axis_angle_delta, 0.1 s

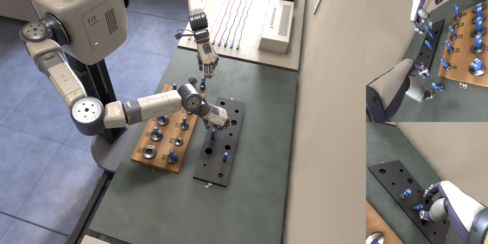R 646 24 108, 0 0 -100, 77 63 0, 36, tips 14 21 124, 24 72 125, 7 73 125, -9 40 66, -21 39 59. L 446 239 111, 0 0 -100, -88 47 0, 40, tips 15 -19 124, 24 -74 125, 7 -75 125, -10 -40 66, -21 -39 59. Camera 921 -539 1009, -35 46 -82, 80 61 0

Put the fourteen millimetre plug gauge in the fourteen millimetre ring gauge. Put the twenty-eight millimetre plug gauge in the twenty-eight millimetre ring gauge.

right position: 0.1 -0.1 0.0; rotation: 0.44 -0.77 -0.46 0.2; gripper: 3.6; thumb: 0.0 -0.1 0.0; index: 0.0 0.1 0.0; ring: 0.0 0.0 0.0; little: 0.0 0.0 0.0
left position: 0.0 0.2 -0.8; rotation: 0.34 -0.52 0.78 0.1; gripper: 4.0; thumb: 0.0 0.0 0.0; index: 0.0 0.0 0.0; middle: 0.0 0.0 0.0; little: 0.0 0.0 0.0
